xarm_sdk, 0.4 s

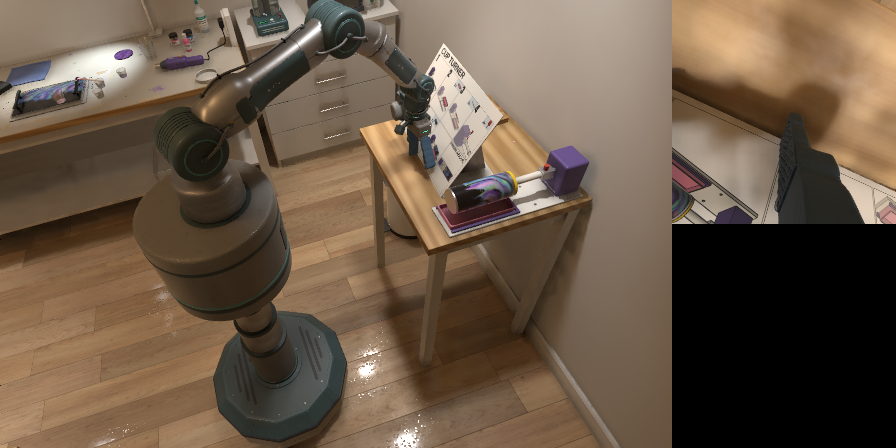R 667 201 869, 0 0 -100, -6 100 0, 88. Base. Camera 124 -820 1843, 15 64 -75, 94 -34 -10
arm.set_servo_cartesian([666.6, 200.6, 869.0, -179.9, 0.1, -176.6])
arm.set_gripper_position(835)
base.move(0.0, 0.0, 0.0)

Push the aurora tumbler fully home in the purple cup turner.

arm.set_servo_cartesian([665.0, 200.5, 871.1, -179.7, 0.1, -175.8])
arm.set_gripper_position(833)
